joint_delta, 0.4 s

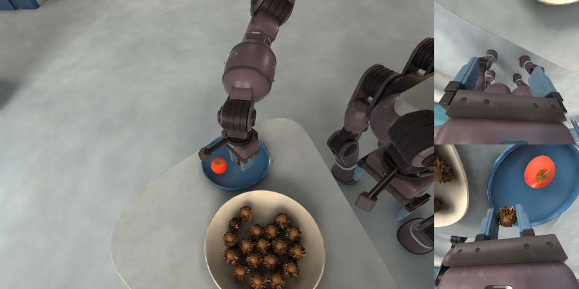R joints 54 42 -40 91 39 -78 37, 626 -203 494, 3 1 -100, 15 -99 -1, 35. L joints 23 -4 -19 121 -12 -108 20, 452 78 583, 0 0 -100, 0 -100 0, 94. Torso joints 76. Camera 804 179 1113, -18 -59 -78, -88 46 -15

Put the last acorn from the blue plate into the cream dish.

R528434511478468446654495 L499500500499501501500500
